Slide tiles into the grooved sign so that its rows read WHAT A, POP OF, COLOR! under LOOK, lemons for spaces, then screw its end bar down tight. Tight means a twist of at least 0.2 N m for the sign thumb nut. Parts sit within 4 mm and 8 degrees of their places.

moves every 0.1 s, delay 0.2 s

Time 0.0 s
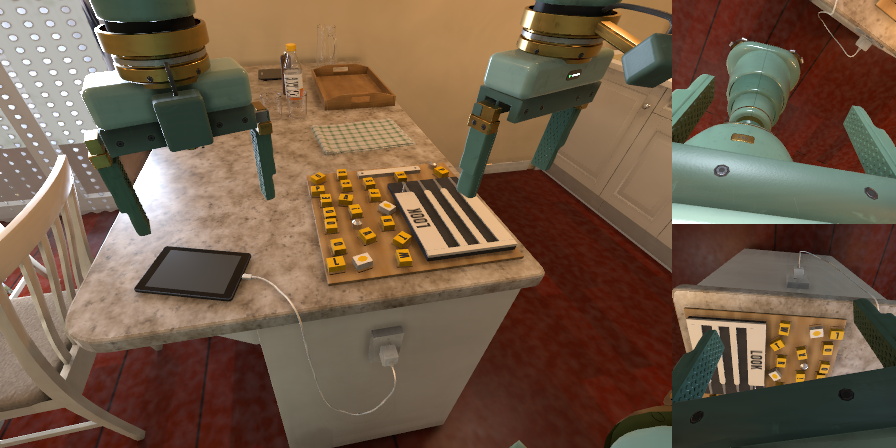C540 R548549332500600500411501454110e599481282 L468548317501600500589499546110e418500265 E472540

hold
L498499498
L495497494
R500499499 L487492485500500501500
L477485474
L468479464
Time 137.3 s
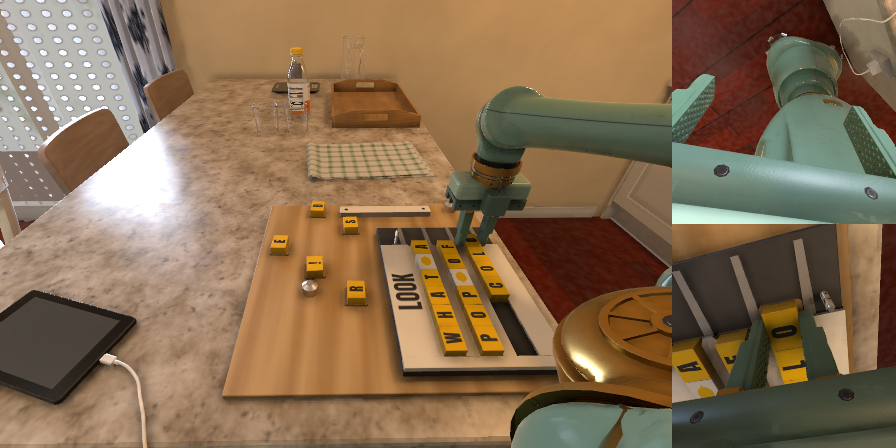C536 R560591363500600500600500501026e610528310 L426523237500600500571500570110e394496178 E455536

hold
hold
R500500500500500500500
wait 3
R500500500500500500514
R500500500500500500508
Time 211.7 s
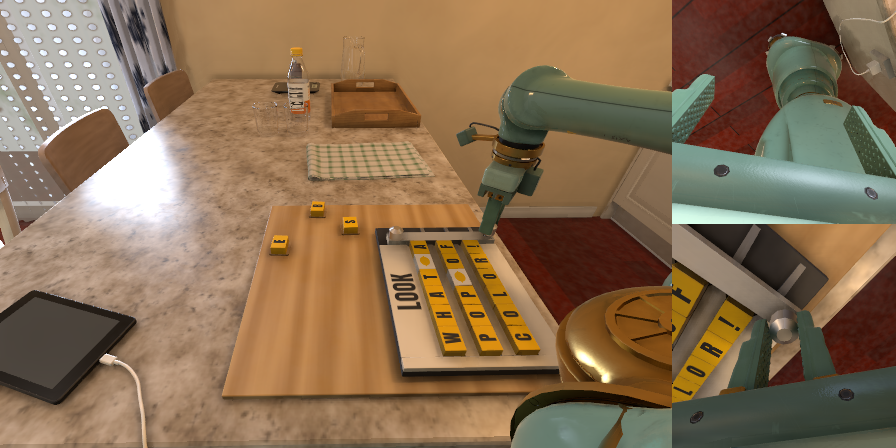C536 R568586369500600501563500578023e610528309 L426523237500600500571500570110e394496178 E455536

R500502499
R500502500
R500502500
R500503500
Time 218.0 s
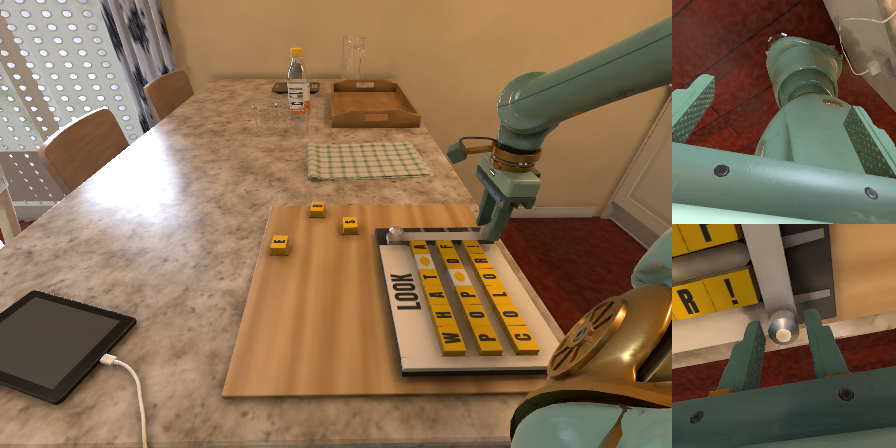C536 R568587369500600500493500600035e592495311 L426523237500600500571500570110e394496178 E455536

R500500500501454500500
R500500500500451500500
R500500500500449500500
R500499499501449500500
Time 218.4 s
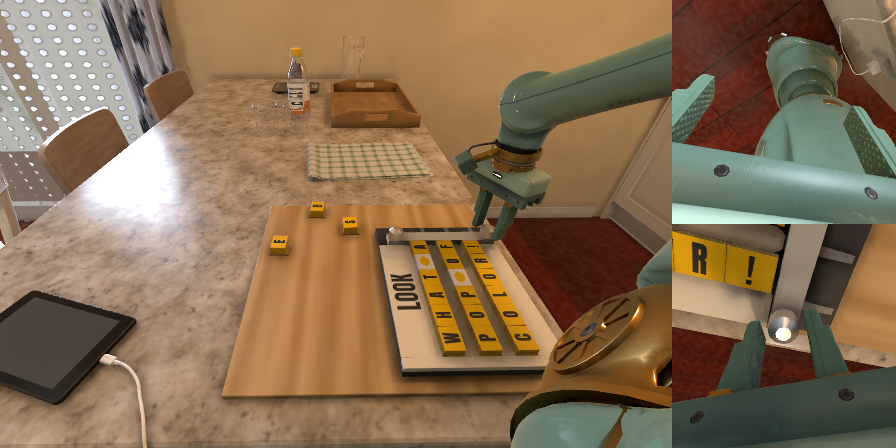C536 R568587369500600501438499579035e599502310 L426523237500600500571500570110e394496178 E455536

R501499499501448499500
R500500500501449499500e511520500
R500500500500449500500
R500500500500448500500
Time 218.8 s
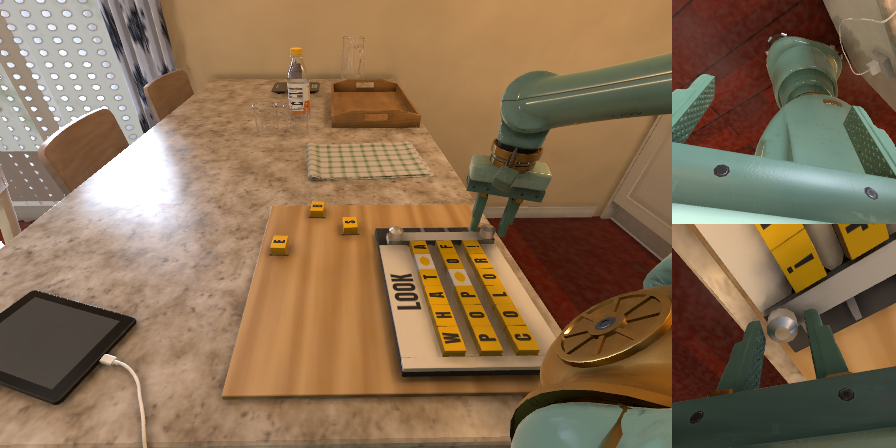C536 R568587369500600501402500521035e603508310 L426523237500600500571500570110e394496178 E455536

R501500500501448500500
R500499499501449500500
R500499499501448499500e506516500
R500500500501448499500
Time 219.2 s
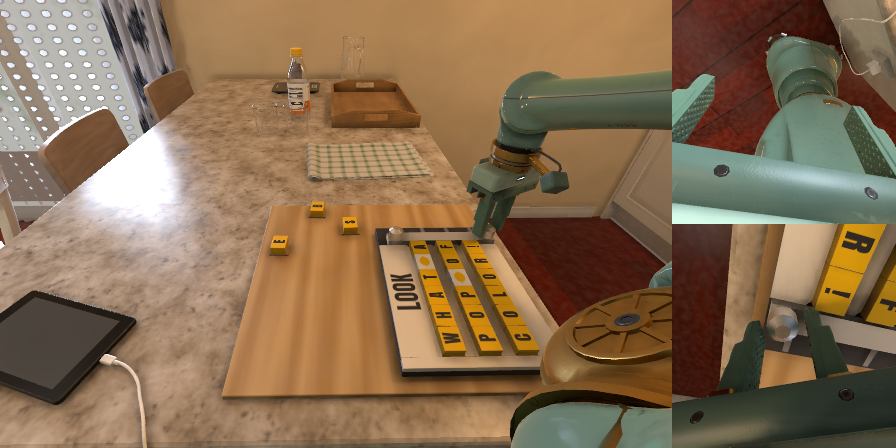C536 R568587369500600501416500446035e607515309 L426523237500600500571500570110e394496178 E455536

R500500500500449500500
R500500500500449500500
R501499500501448500500e503513500
R501499500501448500500
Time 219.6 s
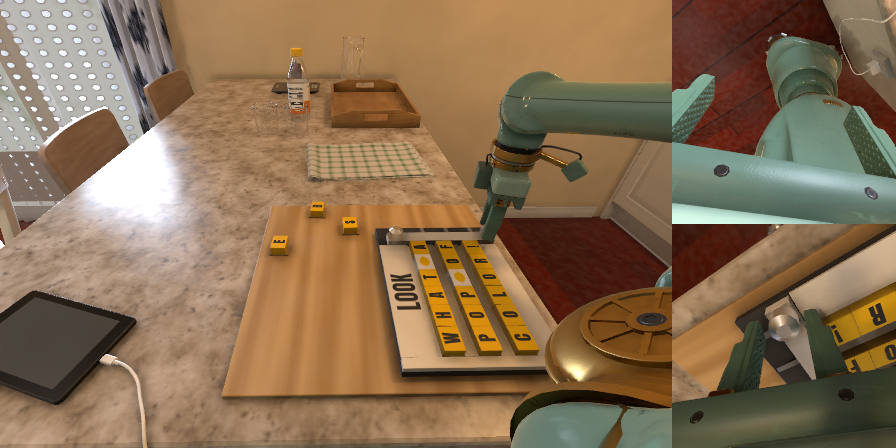C536 R568587369500600500480500402035e609521309 L426523237500600500571500570110e394496178 E455536

R500500499501448499500
R500500499501448499500
R500499500501449500500e502511501
R500499500500449500500
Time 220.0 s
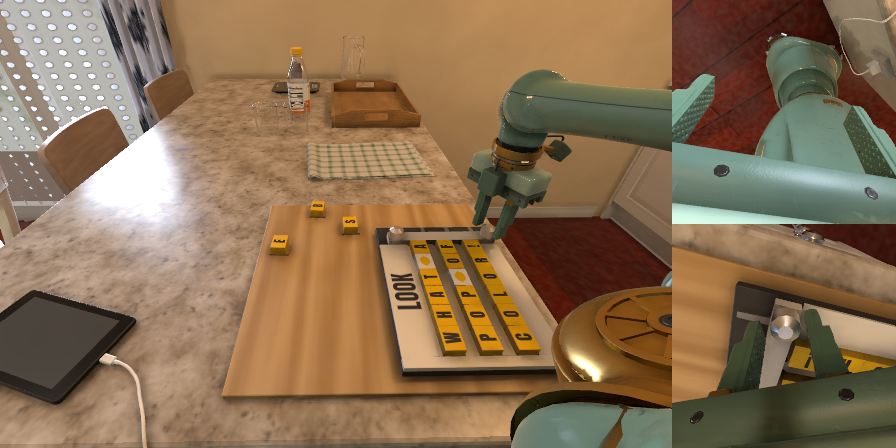C536 R568587369500600501564500423035e610527309 L426523237500600500571500570110e394496178 E455536

R500500500500449500500
R500500500501449500500
R500499500501451500500e502510499
R501499499501460500500
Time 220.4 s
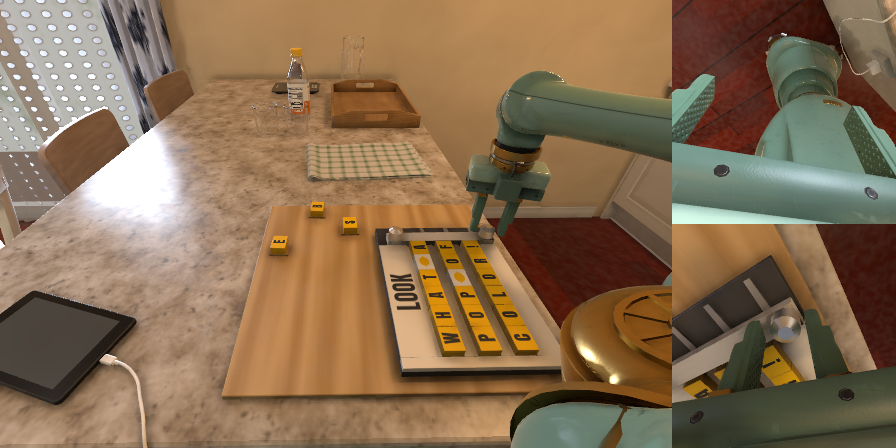C536 R568587369500600500600500491035e610531310 L426523237500600500571500570110e394496178 E455536

R501500499500469500500
R500500500500481499500
R500500500500491500485
R500499500500497500500
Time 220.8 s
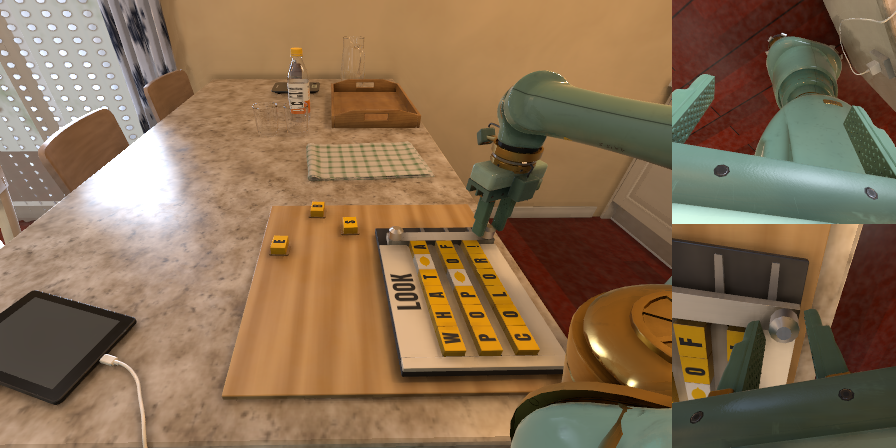C536 R568587369500600500589500545035e611533310 L426523237500600500571500570110e394496178 E455536

R500499499500499500500
hold
hold
hold
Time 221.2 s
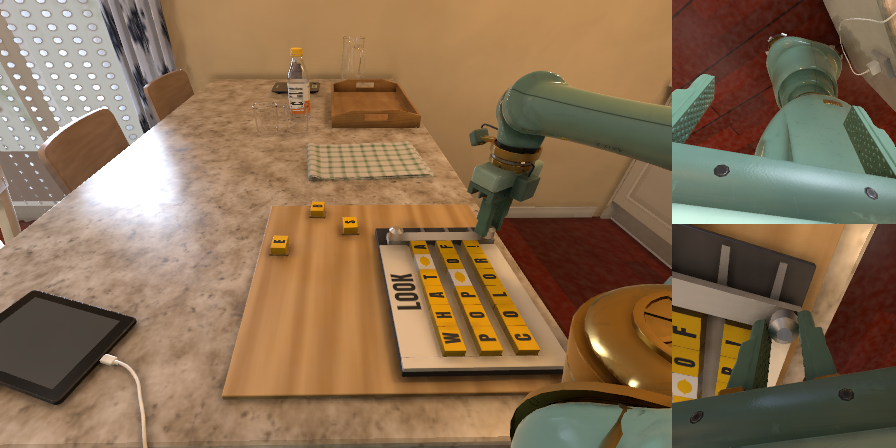C536 R568587369500600500587500550024e611534310 L426523237500600500571500570110e394496178 E455536

hold
R500499500500502500500
R500499500500506500500
R500499500500515500500
R500499499500525500500
R500499499500536500500e500497499
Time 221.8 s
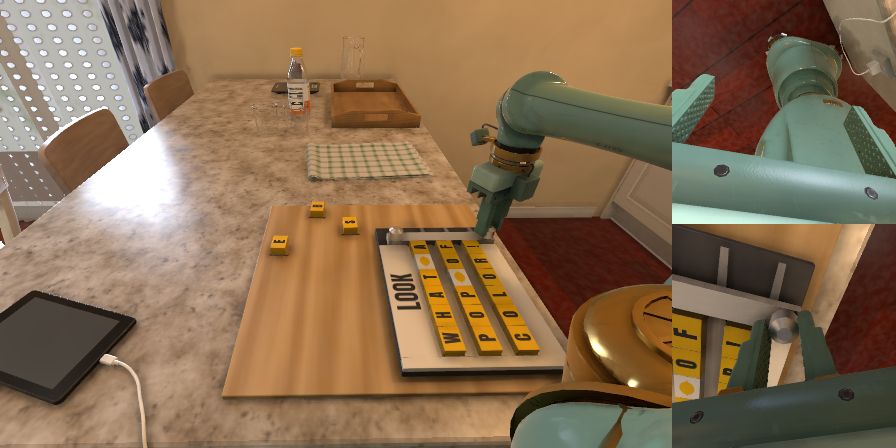C536 R568587369500600500590500543024e610533310 L426523237500600500571500570110e394496178 E455536

R500499499500545501500
R500499499500548501500
R500499499499550500500
R499499499499551500500e498494502
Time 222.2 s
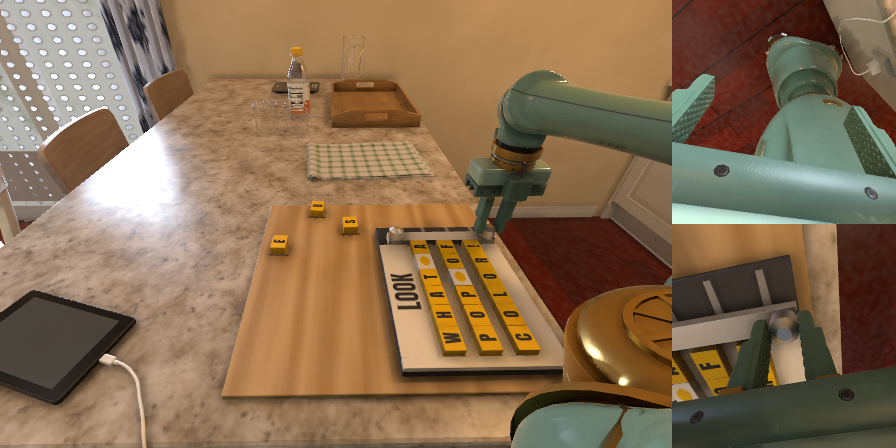C536 R568587369500600501599500486024e611530309 L426523237500600500571500570110e394496178 E455536

R499499499499551500500
R499499499499551501500
R499499499499551501500
R499499500499551500500e498491500
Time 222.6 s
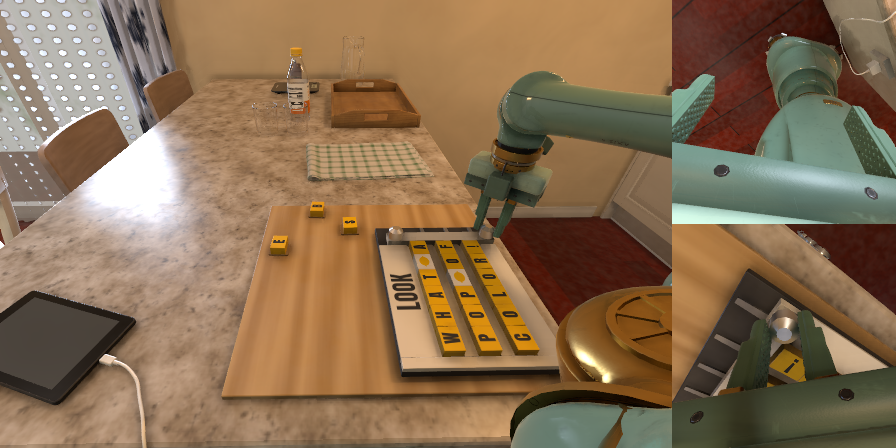C536 R568587369500600501568500427024e610528310 L426523237500600500571500570110e393496178 E455536

R498499500499551500500
R498500500500552501500
R498500500500552501500
R499500500499552501500e496489500
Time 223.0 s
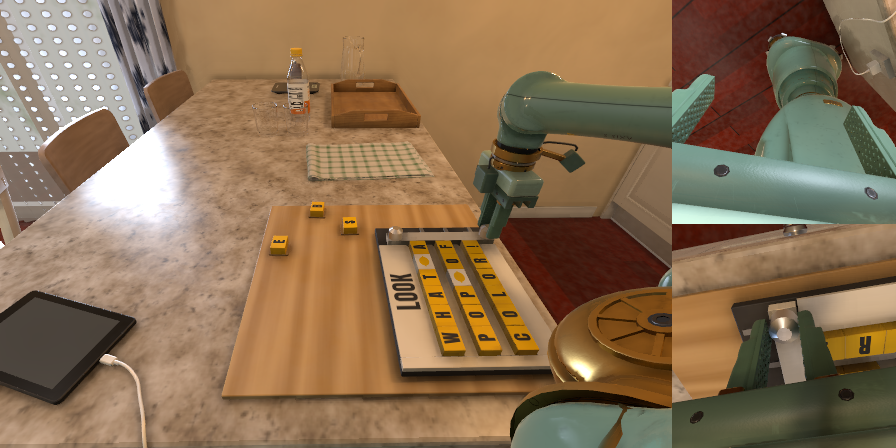C536 R568587369500600500487500401024e608521309 L426523237500600500571500570110e393496178 E455536

R499499500499551501500
R499499500499551500500
R499500500499552500500e494487501
R499500500500552500500
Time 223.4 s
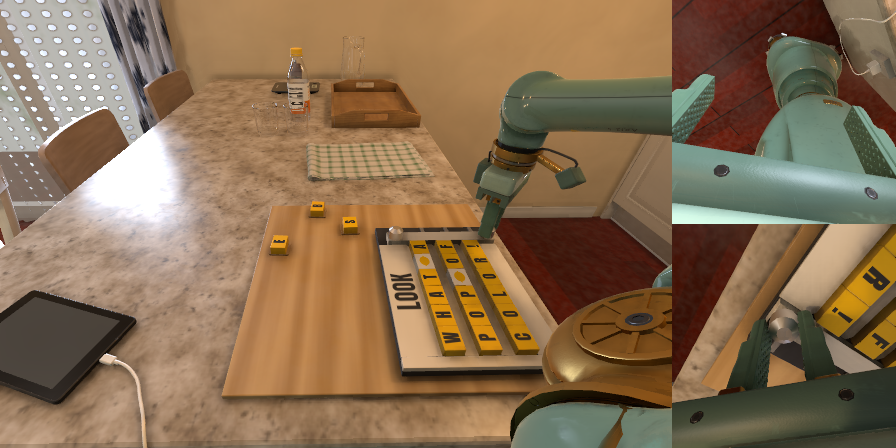C536 R568587369500600500421500439024e606515309 L426523237500600500571500570110e394496178 E455536

R499500500500551501500
R499500500500551501500e492484501
R499500500499551500500
R499500500499551500500
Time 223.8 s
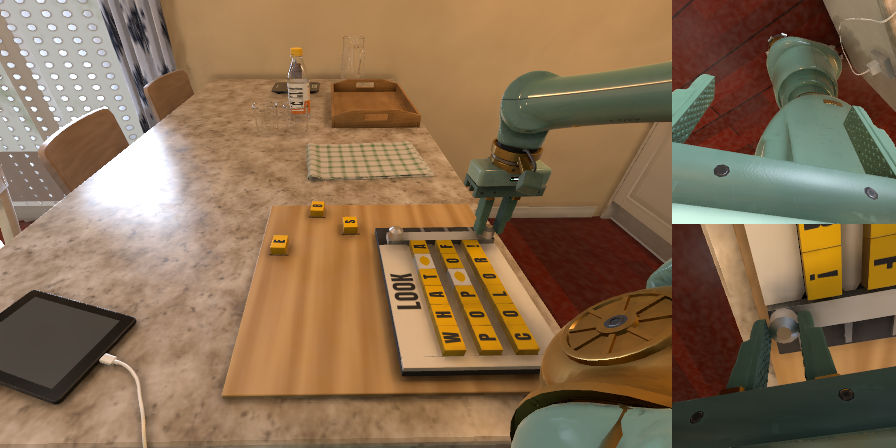C536 R568587369500600501401500514024e603508310 L426523237500600500571500570110e394496178 E455536

R499500500499552500500
R500500500500550500500e487483501
R500500500500548500500
R500500500500539500500
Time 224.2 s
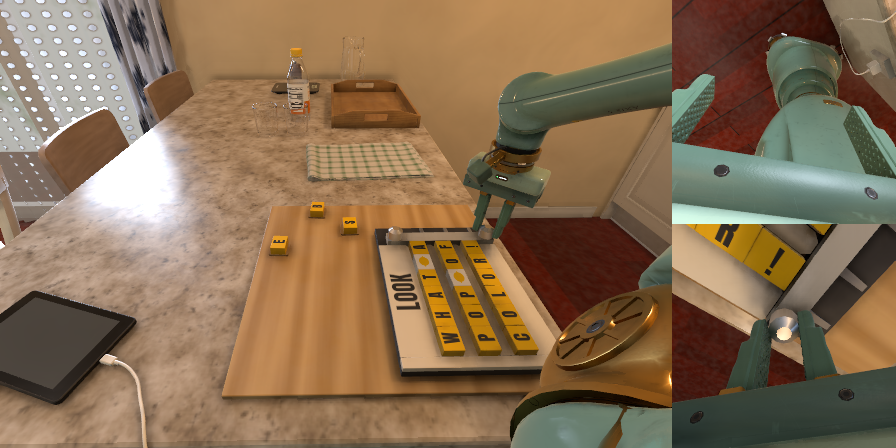C536 R568587369500600500440500580024e597500311 L426523237500600500571500570110e393497178 E455536

R499500500500530500500
R499500500499518500500
R500500500499509501500
R500500500500503501500
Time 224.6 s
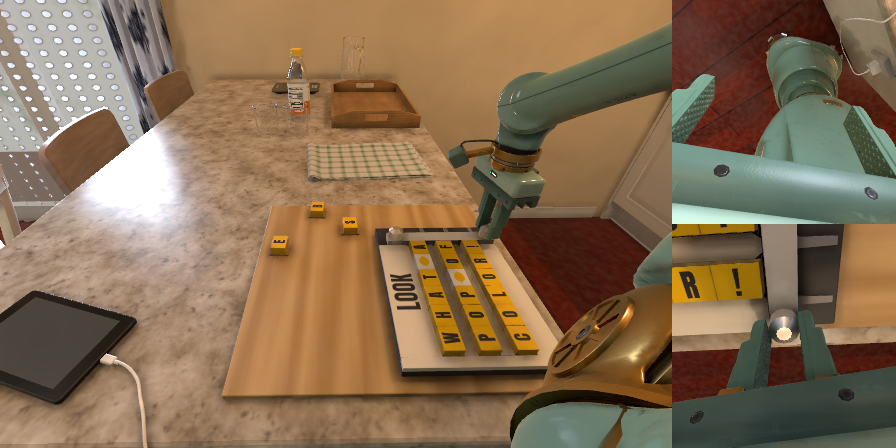C536 R568587369500600501489499599024e592495312 L426523237500600500571500570110e394496178 E455536

hold
hold
R500500500500500500514
R500500500500499500511
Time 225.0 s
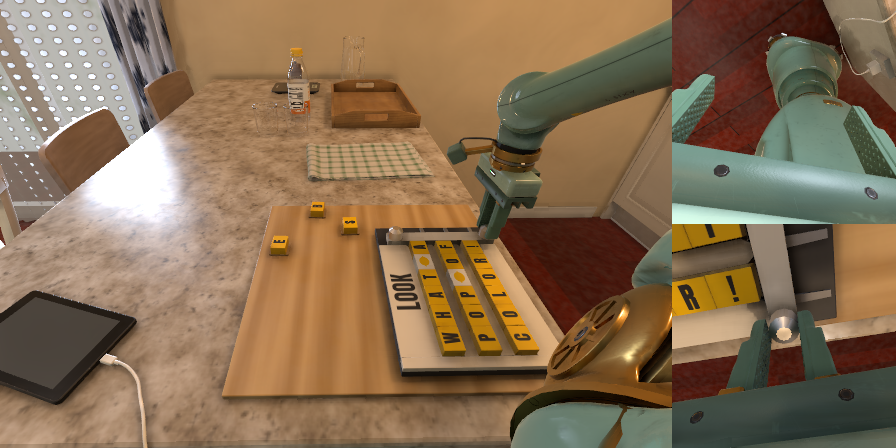C536 R568587369500600500494500600024e592495311 L426523237500600500571500570110e394496178 E455536

R500500500501497500500
R500499499501494500500
R500499499500485500500
R500499500500475500500
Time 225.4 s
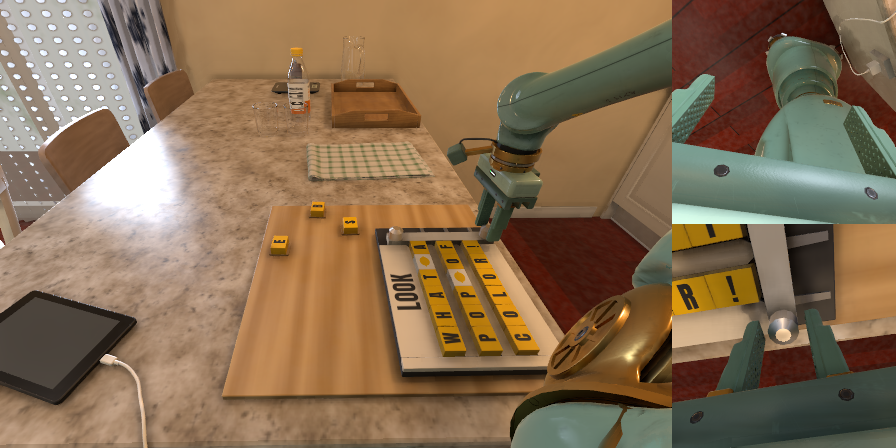C536 R568587369500600501491499600035e592495311 L426523237500600500571500570110e394496178 E455536

R500500500501463500500
R501500500501454500500
R501499500500451500500
R501499500500449499500
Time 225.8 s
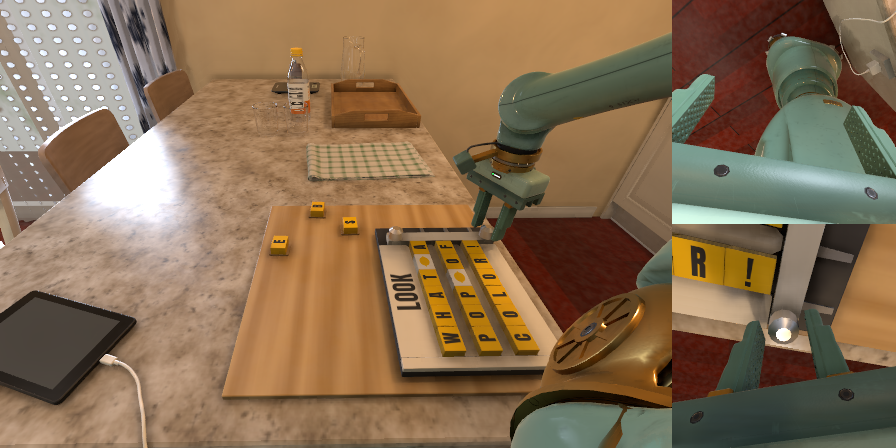C536 R568587369499600501441499580035e598501310 L426523237500600500571500570110e394496178 E455536

R500500500501449499500e513521499
R500500499501448500500
R500500499500449500500
R500499500500449500500
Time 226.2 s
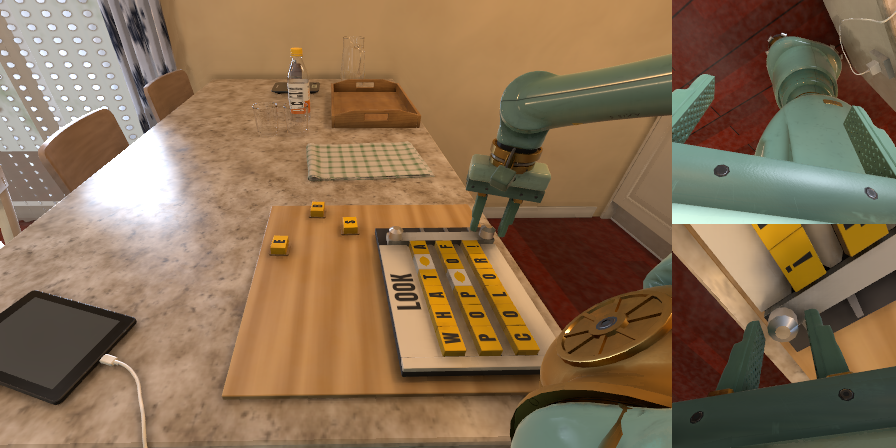C536 R568587369500600501403500524035e603507310 L426523237500600500571500570110e394496178 E455536

R500500500501448500500
R500500500501449500500e507517500
R501499499501449499500
R500499499501448499500
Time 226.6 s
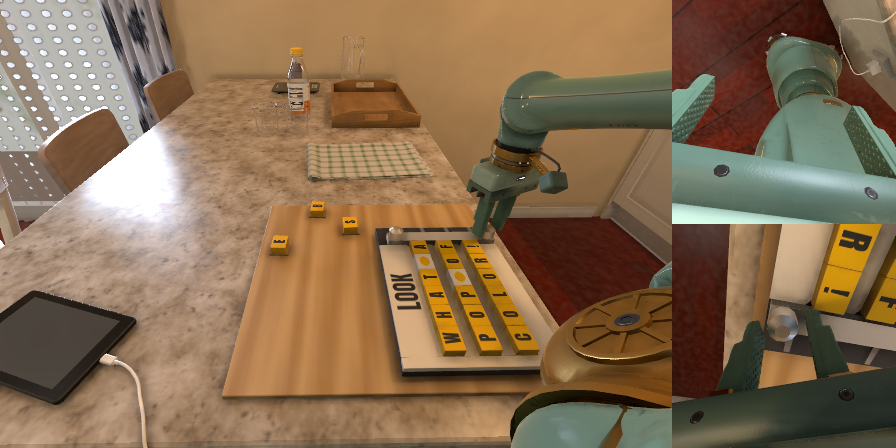C536 R568587369499600500420500440035e607516309 L426523237500600500571500570110e394496178 E455536

R500500500501448500500
R501500500500448500500e504514501
R501500500500448499500
R500500500501449499500
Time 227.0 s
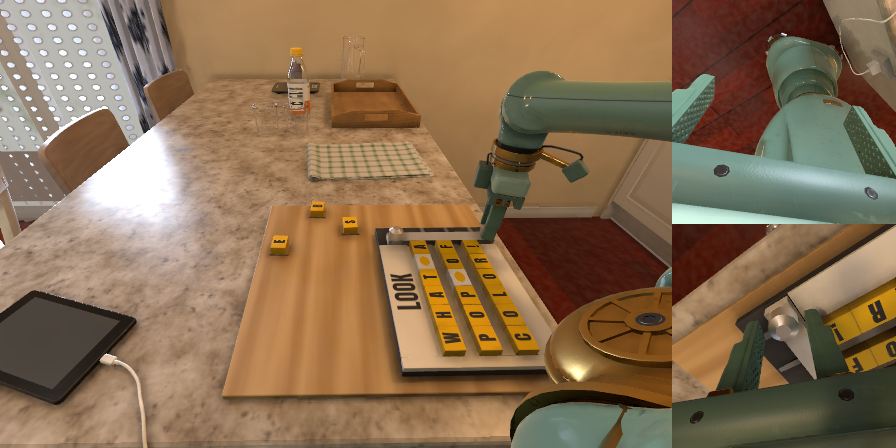C536 R568587369499600501477500403035e609520309 L426523237500600500571500570110e394496178 E455536

R500500499501449500500
R500499500501448500500e503512499
R500499500501448500500
R500500500500448500500
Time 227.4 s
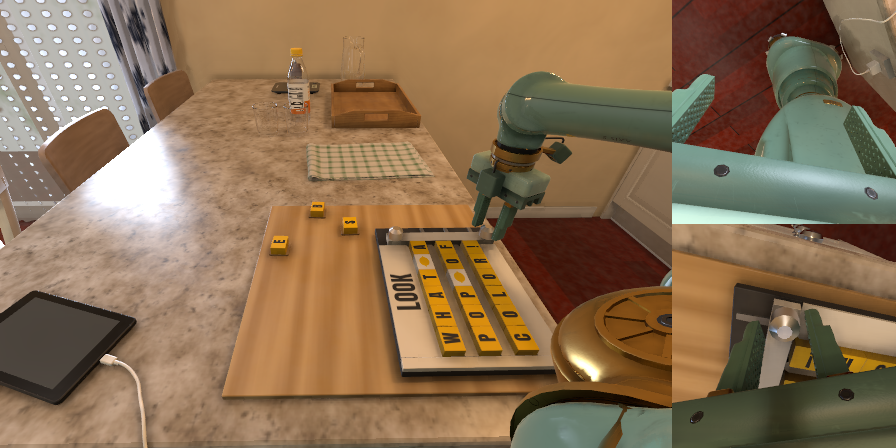C536 R568587369500600500553501415035e610525310 L426523237500600500571500570110e394496178 E455536

R500500499500448499500
R500499499501449500500e502511500
R500499500501450500500
R500500500501452500500
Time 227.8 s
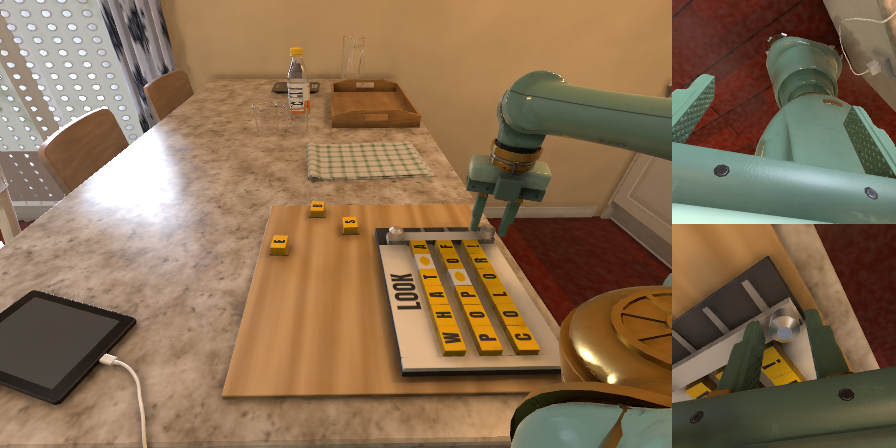C536 R568587369500600500598500478035e610529310 L426523237500600500571500570110e394496178 E455536

R500500500500459500500
R501499500500469500500
R501499500501481500500
R500500499501491500485
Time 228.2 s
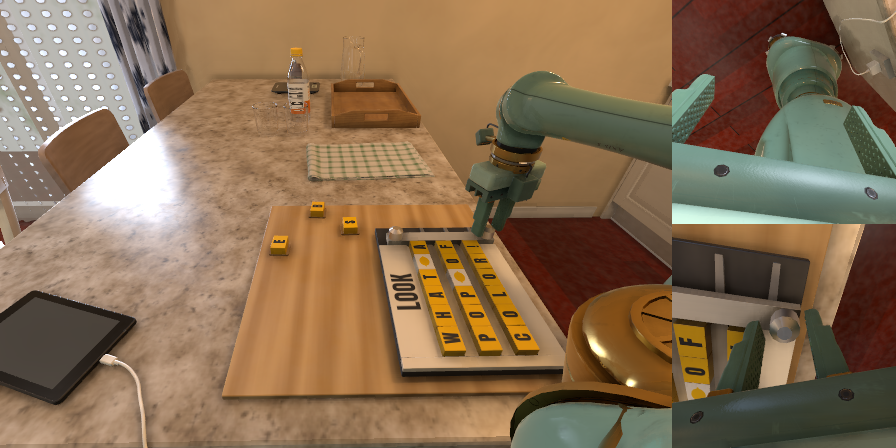C536 R568587369500600500590500543035e611533310 L426523237500600500571500570110e394496178 E455536

R500500499500496500500
hold
hold
hold
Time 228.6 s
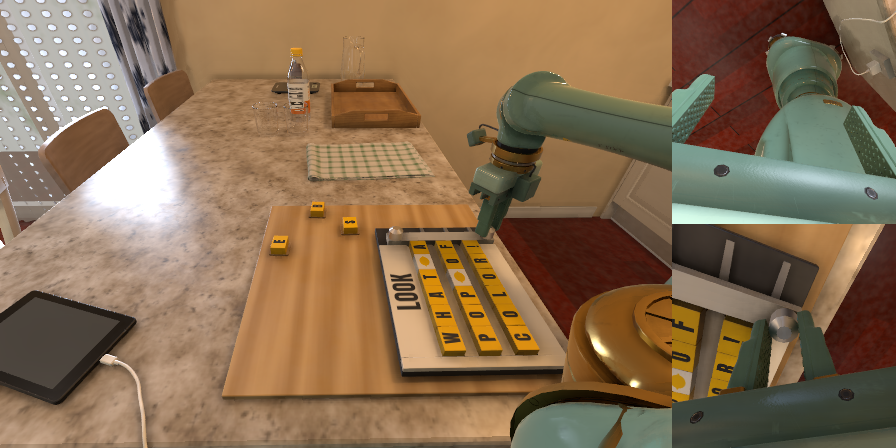C536 R568587369500600501583500555024e611534310 L426523237500600500571500570110e394496178 E455536

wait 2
R500499500500502500500
R500499500500506500500
R500499500500516500500e500501500
R500499500500526500500
R500499500500537500500
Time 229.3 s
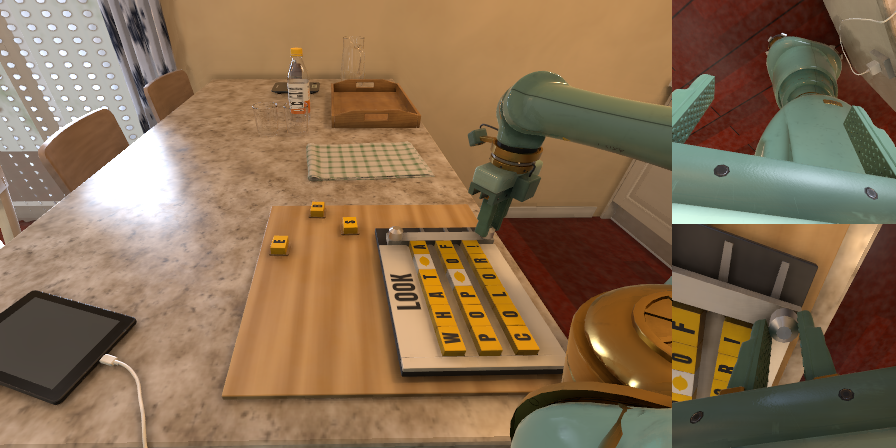C536 R568587369500600501587500549024e611534310 L426523237500600500571500570110e394496178 E455536

R500499500499545500500
R500499500499549501500e499493500
R500499500500552501500
R500500499500553500500
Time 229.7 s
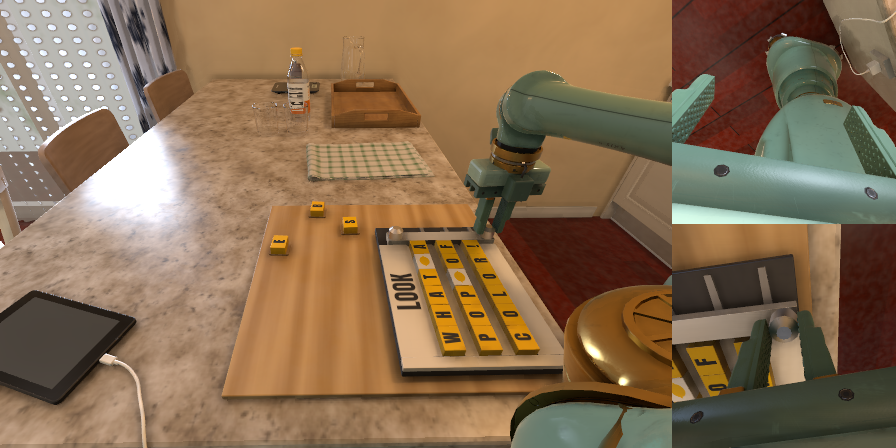C536 R568587369500600500600500501024e610531310 L426523237500600500571500570110e394496178 E455536

R500500499499552500500e499492500
R499500499499551500500
R499500499499552500500
R499500500499552500500e497491501
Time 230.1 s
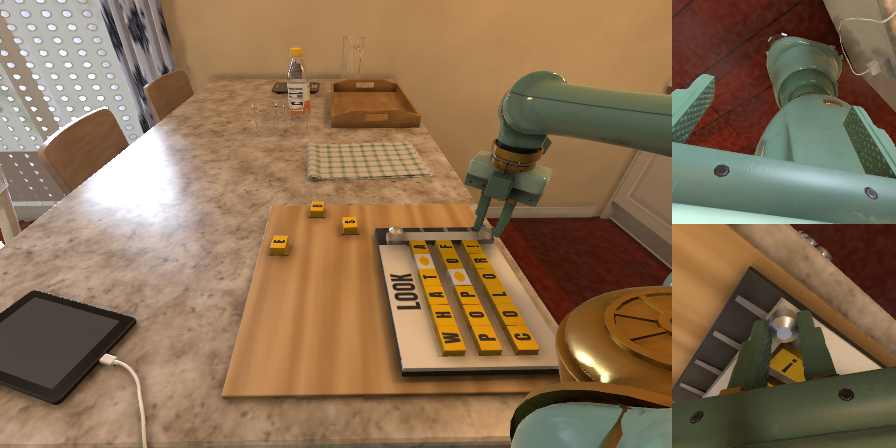C536 R568587369500600501571501430024e610528309 L426523237500600500571500570110e394496178 E455536

R499500500499551501500
R499500500499552501500
R499500500499552500500e497489500
R499500500499552500500
